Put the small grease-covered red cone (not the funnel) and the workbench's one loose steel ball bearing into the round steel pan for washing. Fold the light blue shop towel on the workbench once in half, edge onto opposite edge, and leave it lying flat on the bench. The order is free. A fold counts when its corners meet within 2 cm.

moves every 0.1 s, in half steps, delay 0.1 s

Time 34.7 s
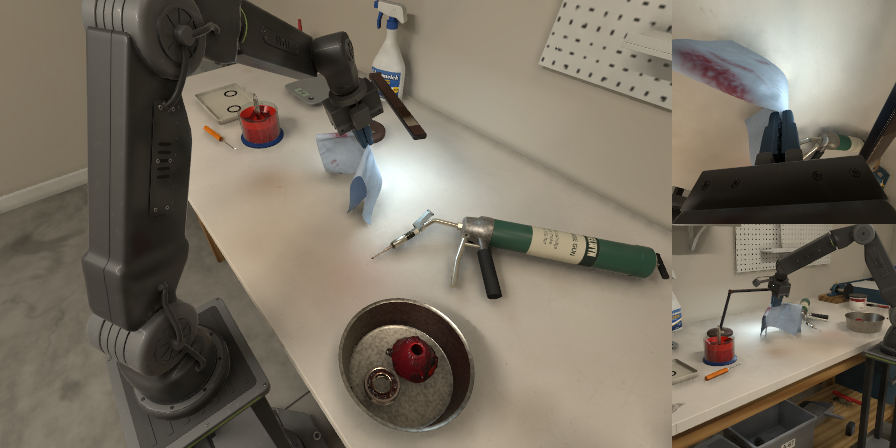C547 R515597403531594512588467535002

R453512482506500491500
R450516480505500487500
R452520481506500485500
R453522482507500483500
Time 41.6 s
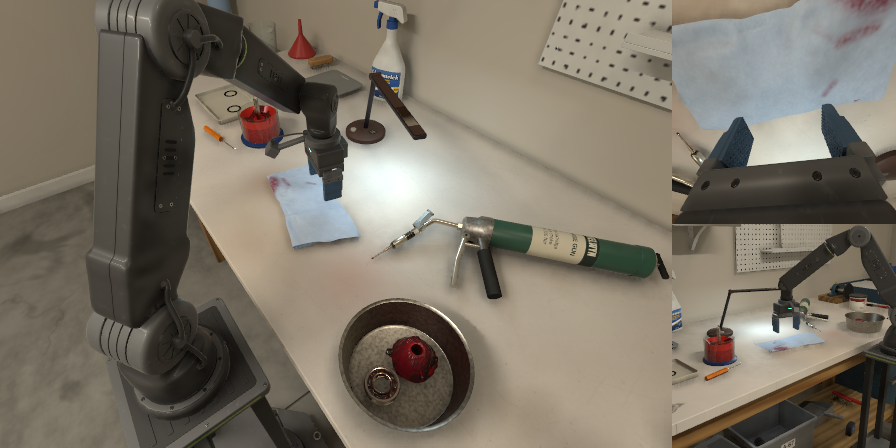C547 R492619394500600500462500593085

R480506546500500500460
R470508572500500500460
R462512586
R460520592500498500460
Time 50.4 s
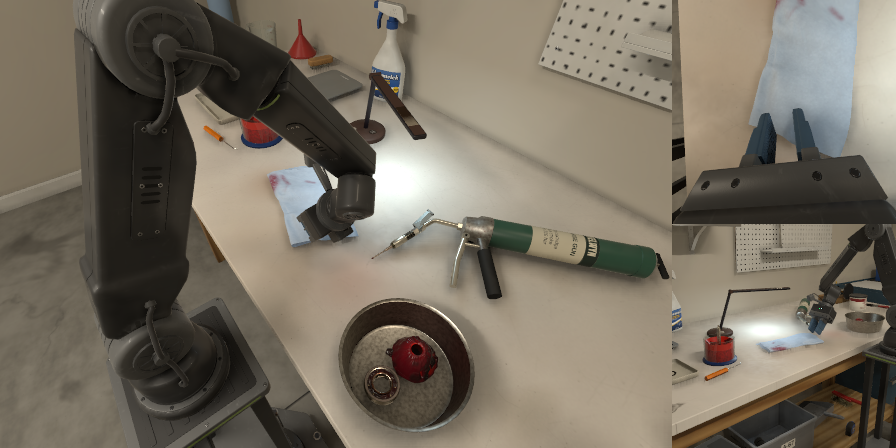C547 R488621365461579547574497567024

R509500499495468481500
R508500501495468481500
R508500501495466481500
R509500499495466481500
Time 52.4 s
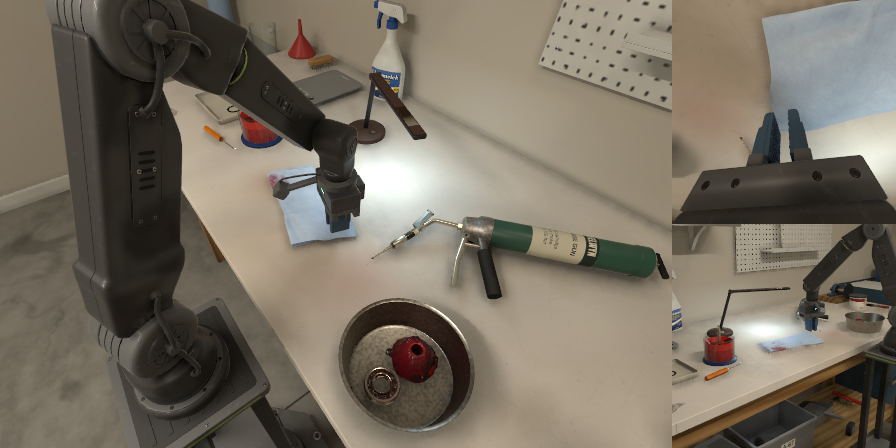C547 R500622366500600500466500594014

R521516502
hold
hold
hold
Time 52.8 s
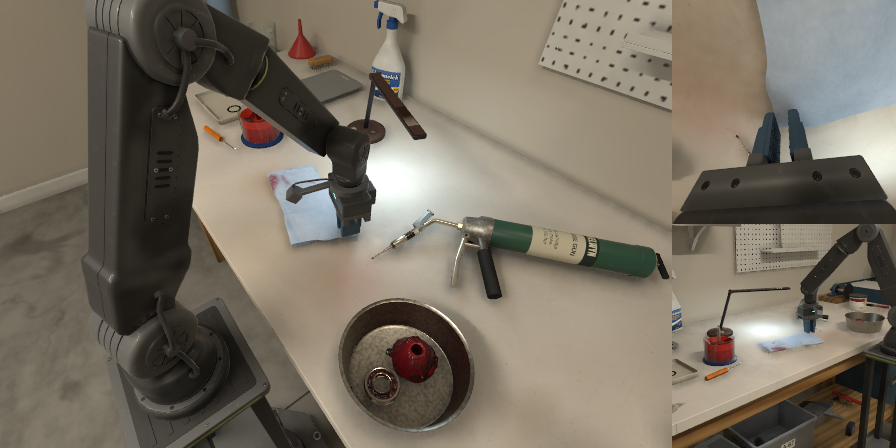C547 R505625366500600500469500595014

R500510500
R500522500
R501524498
R501518498
R500510500
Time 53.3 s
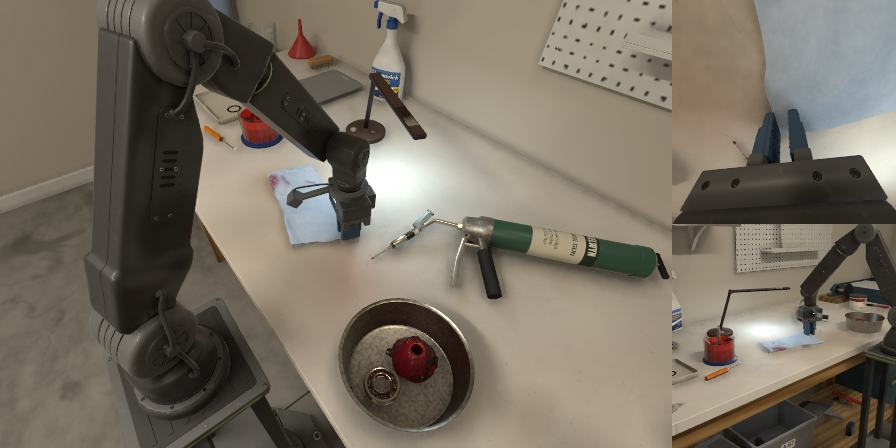C547 R505629366500600500469500595014

hold
R500506500500500500493
hold
hold
hold
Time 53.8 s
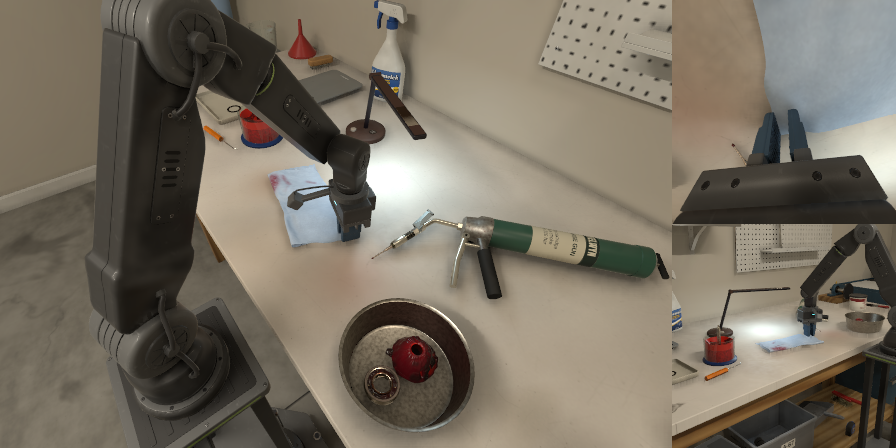C547 R505629366499600500469499595014

hold
hold
hold
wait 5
R497498497498500499520
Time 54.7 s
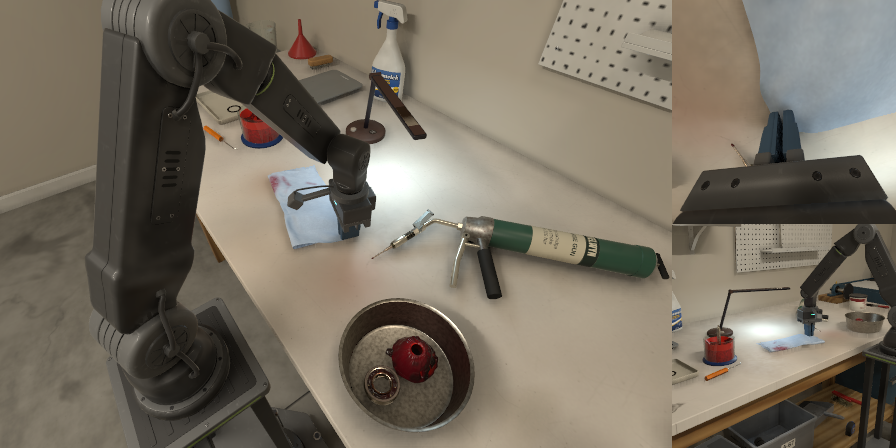C547 R505629367500600501469499595004

R494486498
R489472500
R483462500
R484468498
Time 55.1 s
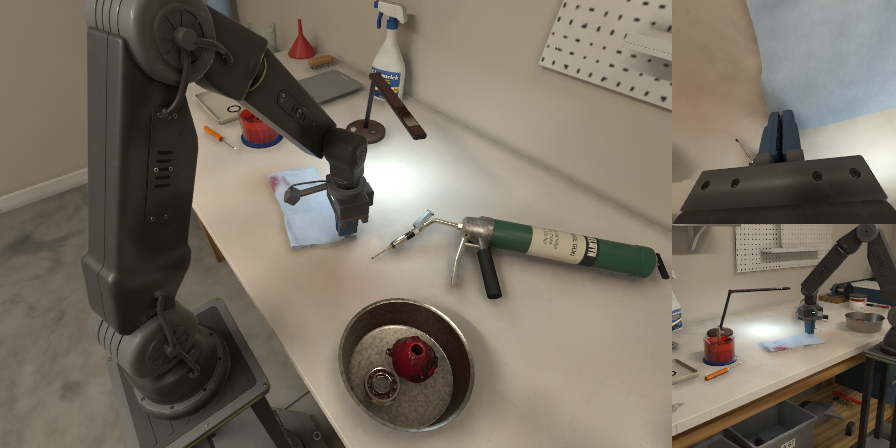C547 R503625366500600500469500595005

R492482499
hold
hold
hold
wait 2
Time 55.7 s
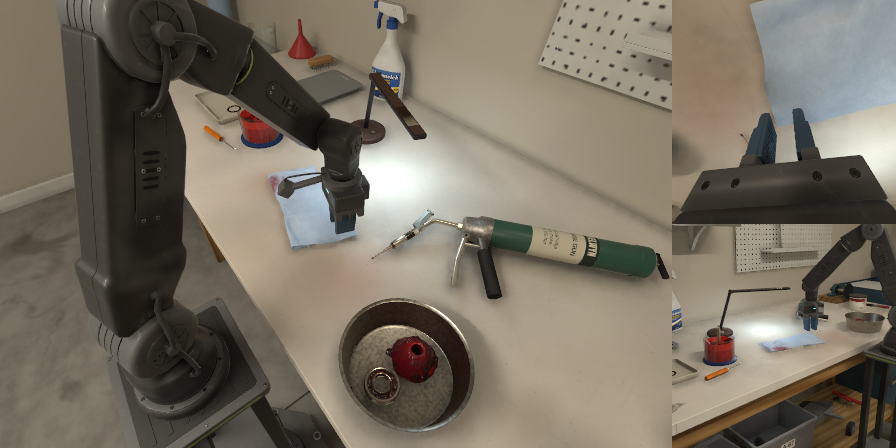C547 R502622366500600500469500595024

R494478500500500500540
R487454501500500500540
R477428504501500498540
R473412504500500500540
R473406502500500500540
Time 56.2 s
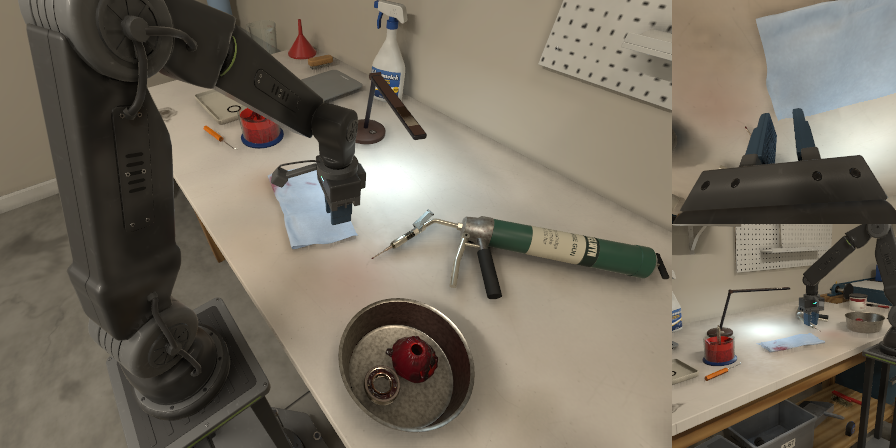C547 R499613366500600500469500595025

R473410502500502500540
R478430502500500500540
R484452502499500502539
R493476502
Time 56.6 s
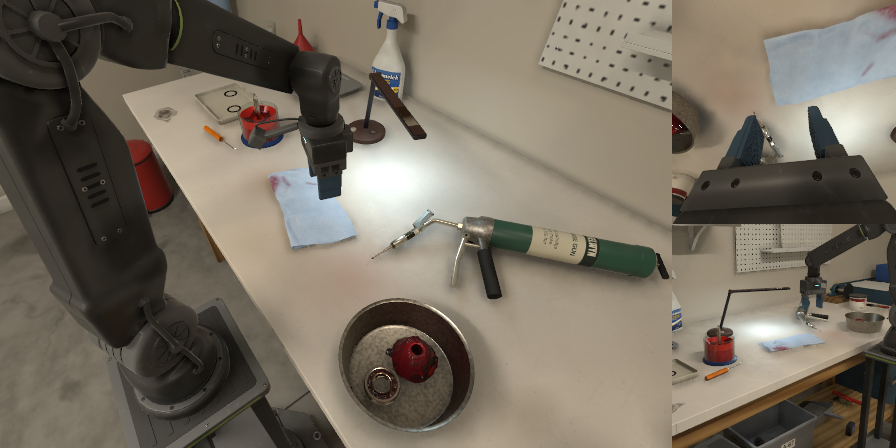C547 R494595367501600500469500595061

hold
R500500500
hold
hold
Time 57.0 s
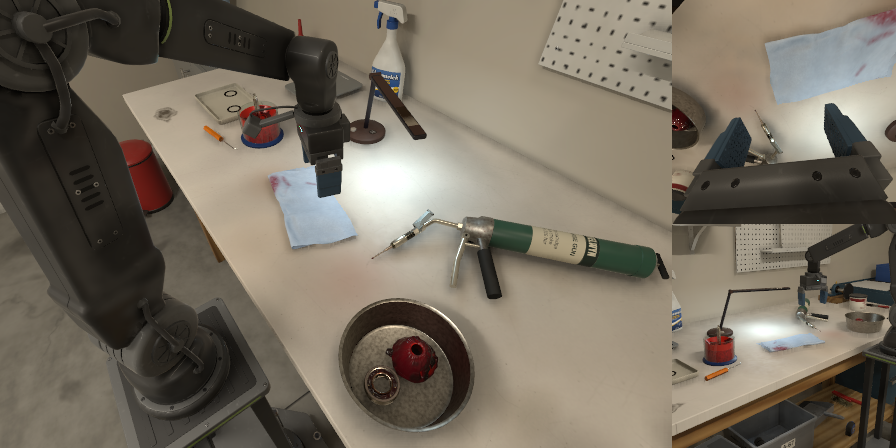C547 R493592367500600500469500595091

hold
hold
hold
hold
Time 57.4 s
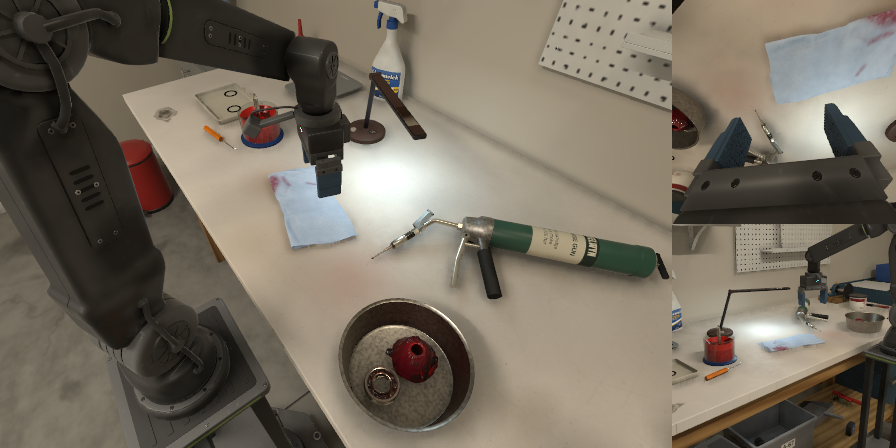C547 R493592367500600500469500595091

hold
hold
hold
hold
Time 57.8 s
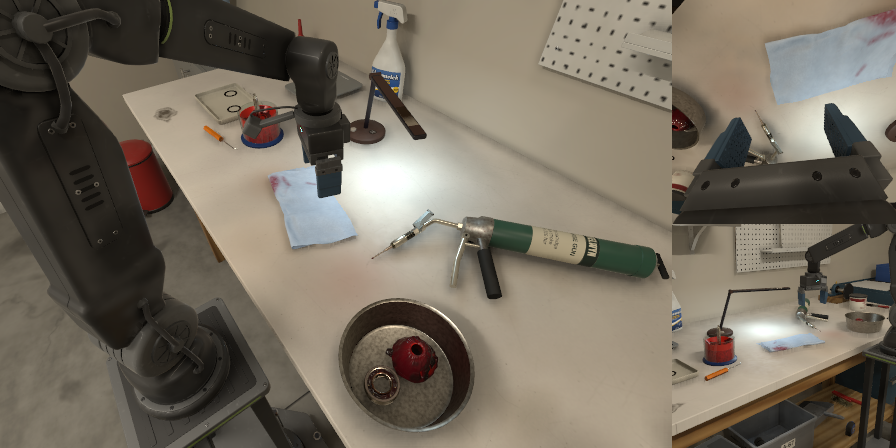C547 R493592367500600500469500595091

done
